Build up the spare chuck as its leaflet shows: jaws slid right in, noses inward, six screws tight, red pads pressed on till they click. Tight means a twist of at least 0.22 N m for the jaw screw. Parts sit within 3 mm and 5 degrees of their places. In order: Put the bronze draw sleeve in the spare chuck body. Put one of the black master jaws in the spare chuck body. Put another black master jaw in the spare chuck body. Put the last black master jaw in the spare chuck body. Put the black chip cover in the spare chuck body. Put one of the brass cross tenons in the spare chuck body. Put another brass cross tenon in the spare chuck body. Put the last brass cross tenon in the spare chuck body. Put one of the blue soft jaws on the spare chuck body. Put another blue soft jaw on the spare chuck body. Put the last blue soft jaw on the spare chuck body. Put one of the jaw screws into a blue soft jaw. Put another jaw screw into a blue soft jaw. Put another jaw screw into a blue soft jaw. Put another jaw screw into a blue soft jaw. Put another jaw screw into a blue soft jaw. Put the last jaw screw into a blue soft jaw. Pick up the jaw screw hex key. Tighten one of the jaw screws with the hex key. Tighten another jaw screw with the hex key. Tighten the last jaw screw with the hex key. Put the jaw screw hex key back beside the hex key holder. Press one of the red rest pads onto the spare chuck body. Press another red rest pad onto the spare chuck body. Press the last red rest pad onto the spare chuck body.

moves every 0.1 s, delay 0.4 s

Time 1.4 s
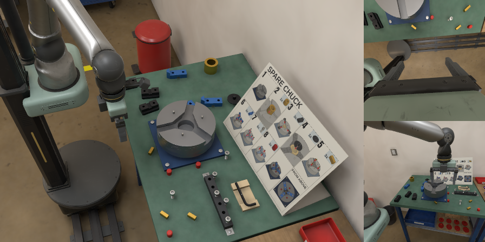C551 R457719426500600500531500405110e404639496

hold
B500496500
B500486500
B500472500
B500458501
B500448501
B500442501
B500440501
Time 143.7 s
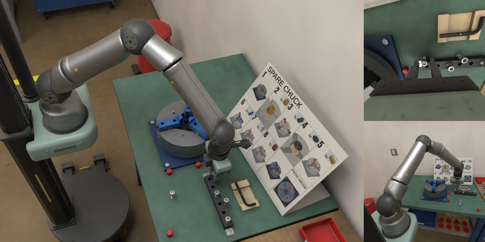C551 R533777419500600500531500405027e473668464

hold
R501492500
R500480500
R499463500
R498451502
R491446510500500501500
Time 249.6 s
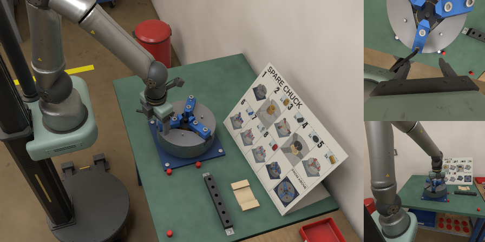C551 R486746452500600499567499425076e416633468

R512500455500499499500
R490500454
R468500467
R455500487
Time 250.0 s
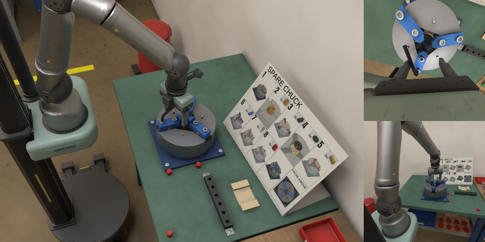C551 R503746453499600500567500425076e431638464

R455500511500499500500
R465500531
R487500544
R508500546
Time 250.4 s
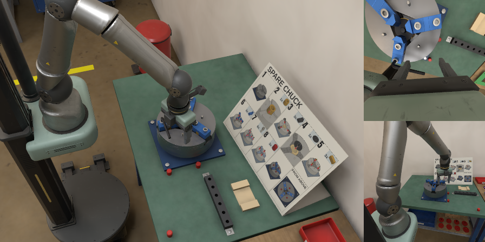C551 R496747437500600500567500426076e424635462

R530501534
R544501517
R546501492501499500500
R537500471
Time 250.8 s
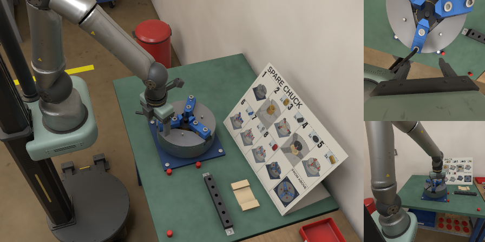C551 R485746451501600500568499427076e416633468

R516500456
R493500453
R471500465
R457500482499499500500
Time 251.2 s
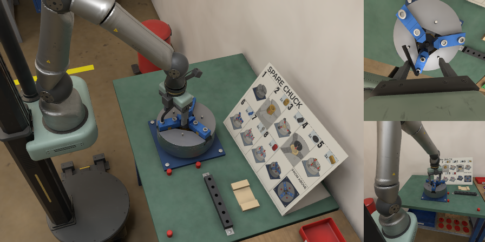C551 R501747456500600500569500427076e428636466

R455500507
R462500528
R482500542
R504500546500499500500
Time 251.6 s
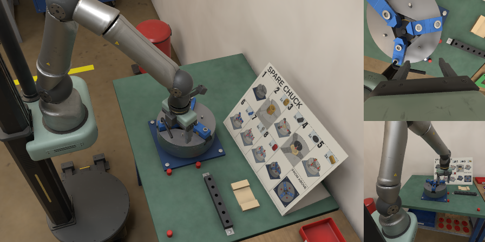C551 R497747437500600501569500427076e425636462

R522501537
R532500523
R532500507
R525501498
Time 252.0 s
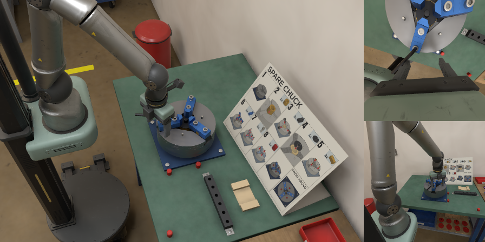C551 R485747448500600499569499428076e416633467

R515500494
R508500494
R498500497
R488500500500500500490
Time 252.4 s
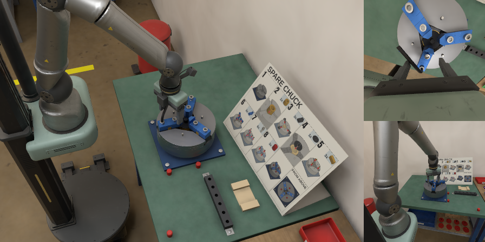C551 R498747458500600499570500428076e426636467

R478500501
R473501500500500500469
R478500500
R488500500
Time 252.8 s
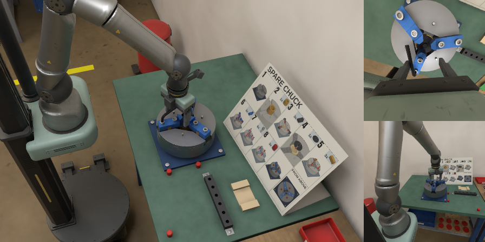C551 R499747456500600500570500428076e425636466

R496500500
hold
R499500500500500500486
hold
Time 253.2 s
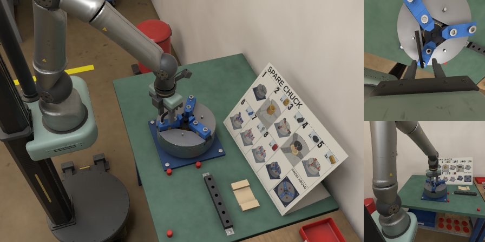C551 R490747457500600500570499429040e418634468

hold
hold
hold
hold
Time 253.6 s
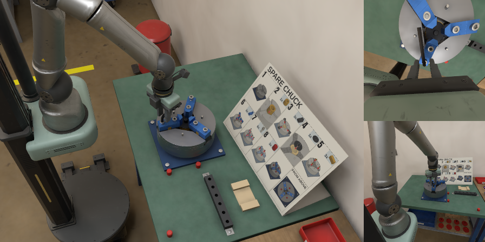C551 R489747457500600500570500428026e418633468

R500500499500500500474
hold
R500500500
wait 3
R501500500500510500500
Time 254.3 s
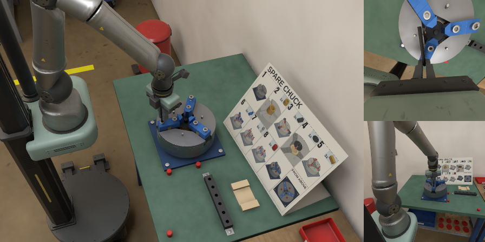C551 R489747456500600500570500428008e418633468

R501500499500520500500
R501500499500523500500
R501500499500524500500
R501500499500525500500
R501500499501523501500
